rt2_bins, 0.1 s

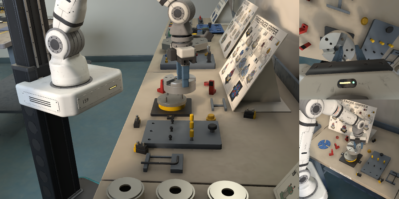R 515 80 120, 1 -1 -100, 74 -67 1, 38. Base. Camera 981 -771 468, -53 75 -39, 83 56 -5

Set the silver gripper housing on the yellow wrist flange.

0 122 129 124 128 128 137 195 128 128 128
